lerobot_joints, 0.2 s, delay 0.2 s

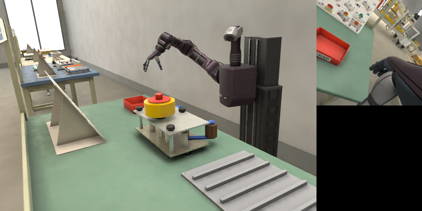R joints 140 52 -108 103 96 -81 48, 486 -205 183, 0 0 -100, 100 0 0, 81, tips 13 -10 103, 18 89 104, 3 89 105, -11 90 102, -24 88 86. Torso joints 461. Base. Camera 740 1341 445, -16 -94 -30, -98 19 -7
{"j1.pos": 139.7, "j2.pos": 52.5, "j3.pos": -107.8, "j4.pos": 102.6, "j5.pos": 96.0, "j6.pos": -80.9, "j7.pos": 48.5, "grip.pos": 100, "thumb_x.pos": 12.5, "thumb_y.pos": -10.3, "thumb_z.pos": 103.3, "index_x.pos": 17.8, "index_y.pos": 89.0, "index_z.pos": 104.3, "middle_x.pos": 3.3, "middle_y.pos": 89.5, "middle_z.pos": 105.3, "ring_x.pos": -10.6, "ring_y.pos": 89.9, "ring_z.pos": 102.2, "little_x.pos": -23.7, "little_y.pos": 87.8, "little_z.pos": 85.8, "t1.pos": 460.8, "forward.pos": 0.0, "left.pos": 0.0, "turn_left.pos": 0.0}

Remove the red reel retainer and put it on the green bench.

{"j1.pos": 139.6, "j2.pos": 52.4, "j3.pos": -107.6, "j4.pos": 102.4, "j5.pos": 96.0, "j6.pos": -81.1, "j7.pos": 48.3, "grip.pos": 100, "thumb_x.pos": 12.5, "thumb_y.pos": -10.3, "thumb_z.pos": 103.3, "index_x.pos": 17.8, "index_y.pos": 89.0, "index_z.pos": 104.3, "middle_x.pos": 3.3, "middle_y.pos": 89.5, "middle_z.pos": 105.3, "ring_x.pos": -10.6, "ring_y.pos": 89.9, "ring_z.pos": 102.2, "little_x.pos": -23.7, "little_y.pos": 87.8, "little_z.pos": 85.8, "t1.pos": 501.7, "forward.pos": 0.0, "left.pos": 0.0, "turn_left.pos": 0.0}
